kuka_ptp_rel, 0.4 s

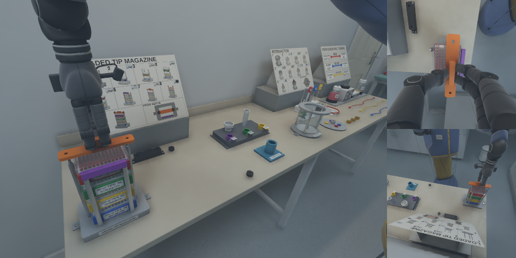R joints 125 -1 -119 77 -69 41 13, 821 151 286, 0 -1 -100, -89 45 0, 8, tips 0 -15 176, 15 15 178, -15 15 178. Torso joints 604. Base. Camera 433 357 542, 44 -74 -50, -85 -53 4

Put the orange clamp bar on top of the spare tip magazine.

PTP_REL {A1 -0.27, A2 -0.46, A3 -0.83, A4 -1.46, A5 -0.33, A6 0.63, A7 -1.11}
GRIP(0.0)
